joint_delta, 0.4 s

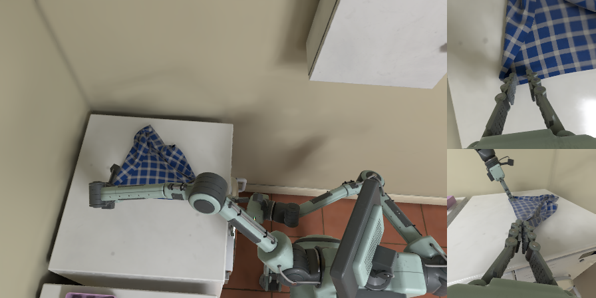R joints 72 -18 -85 106 -163 53 73, 289 434 926, 23 94 -25, 93 -29 -23, 2. L joints 153 42 104 70 43 65 84, 308 780 873, 37 1 -93, 3 -100 0, 23. Torso joints 249. Camera -124 434 2070, 47 0 -88, 6 -100 3

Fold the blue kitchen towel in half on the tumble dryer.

R500500500499500499500499 L498503501499500499499490 T499
